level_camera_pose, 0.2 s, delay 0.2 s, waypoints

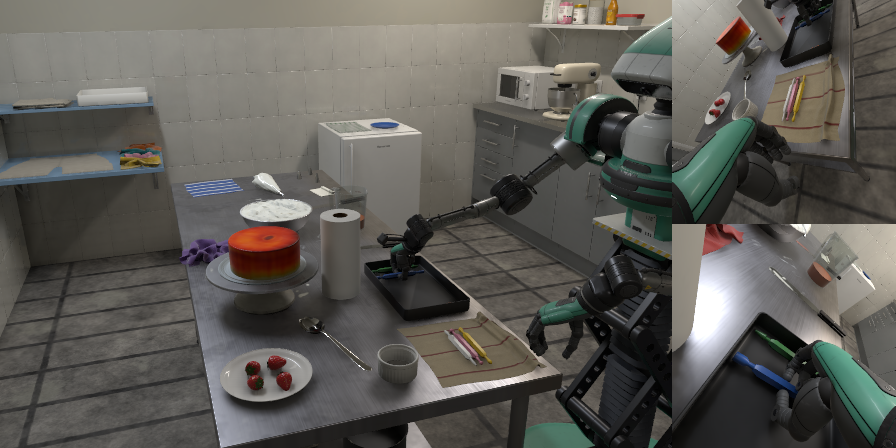R 179 751 1596, 0 100 0, -26 0 97, 4, tips 18 33 106, 19 60 108, 7 45 65, -10 41 58, -22 41 53. L 440 656 1047, 0 100 0, 81 0 -58, 30, tips 15 -24 124, 21 -69 125, 4 -69 125, -13 -70 122, -27 -72 109. Base. Camera 1594, 0 34 94, 100 1 0
R545688649500600500474500597004t500500500i500500500m500500500r500500500l500500500 L610664512500600500581500442030t500500500i500500500m500500500r500500500l500500500 B500500500

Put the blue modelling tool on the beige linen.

R545682648500600500474500597001t500501499i500496498l500501499 L610664512500600500582500442030m500499500r500499500l499501501
